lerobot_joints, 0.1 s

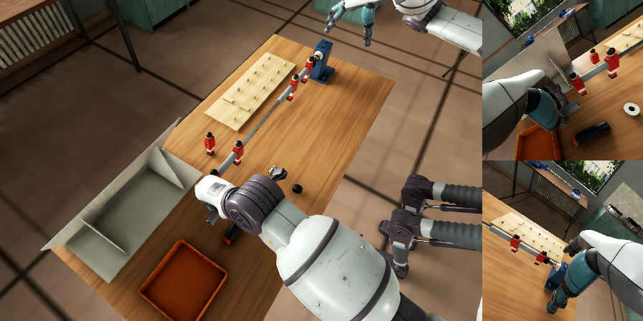R joints 112 33 -48 120 56 -115 63, 689 -75 1064, 0 0 -100, 100 0 0, 119, tips 21 -14 152, 30 130 154, 6 130 155. L joints -8 93 50 95 89 -59 8, 705 648 946, 0 -1 -100, -100 0 0, 15, tips 21 -39 153, 34 -74 155, 10 -74 154. Torso joints 289. Camera 502 851 1619, 30 -45 -84, -82 -57 1
{"right_j1.pos": 112.3, "right_j2.pos": 32.7, "right_j3.pos": -47.6, "right_j4.pos": 119.7, "right_j5.pos": 56.1, "right_j6.pos": -115.3, "right_j7.pos": 63.3, "right_grip.pos": 100, "right_thumb_x.pos": 21.3, "right_thumb_y.pos": -13.5, "right_thumb_z.pos": 151.9, "right_index_x.pos": 30.0, "right_index_y.pos": 129.6, "right_index_z.pos": 153.6, "right_middle_x.pos": 5.7, "right_middle_y.pos": 130.3, "right_middle_z.pos": 154.5, "left_j1.pos": -8.2, "left_j2.pos": 92.8, "left_j3.pos": 50.5, "left_j4.pos": 94.5, "left_j5.pos": 88.6, "left_j6.pos": -59.3, "left_j7.pos": 7.7, "left_grip.pos": 12, "left_thumb_x.pos": 21.4, "left_thumb_y.pos": -39.0, "left_thumb_z.pos": 153.1, "left_index_x.pos": 33.8, "left_index_y.pos": -74.2, "left_index_z.pos": 154.5, "left_middle_x.pos": 9.8, "left_middle_y.pos": -73.7, "left_middle_z.pos": 154.1, "t1.pos": 289.4}

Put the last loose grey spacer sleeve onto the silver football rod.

{"right_j1.pos": 112.3, "right_j2.pos": 32.7, "right_j3.pos": -47.6, "right_j4.pos": 119.6, "right_j5.pos": 56.2, "right_j6.pos": -115.3, "right_j7.pos": 63.3, "right_grip.pos": 100, "right_thumb_x.pos": 21.2, "right_thumb_y.pos": -13.5, "right_thumb_z.pos": 151.9, "right_index_x.pos": 30.0, "right_index_y.pos": 129.5, "right_index_z.pos": 153.6, "right_middle_x.pos": 5.7, "right_middle_y.pos": 130.2, "right_middle_z.pos": 154.5, "left_j1.pos": -16.4, "left_j2.pos": 97.7, "left_j3.pos": 54.8, "left_j4.pos": 83.7, "left_j5.pos": 94.6, "left_j6.pos": -55.2, "left_j7.pos": 0.2, "left_grip.pos": 0, "left_thumb_x.pos": 24.0, "left_thumb_y.pos": -61.6, "left_thumb_z.pos": 145.6, "left_index_x.pos": 32.0, "left_index_y.pos": -63.5, "left_index_z.pos": 151.1, "left_middle_x.pos": 8.0, "left_middle_y.pos": -63.5, "left_middle_z.pos": 149.6, "t1.pos": 289.4}
